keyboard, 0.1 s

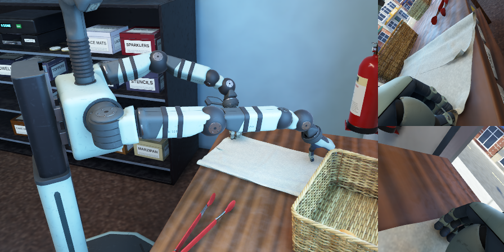R 434 660 1000, -1 99 15, 100 0 3, 37, tips 12 15 104, 18 64 105, 3 64 105, -11 64 102. L 151 660 1179, 3 100 -6, -23 6 97, 0, tips 13 -35 103, 18 -47 105, 3 -46 105, -11 -42 102. Camera 673, -2 46 89, 100 4 0

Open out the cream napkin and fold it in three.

R> a1 ring 0 -1 0
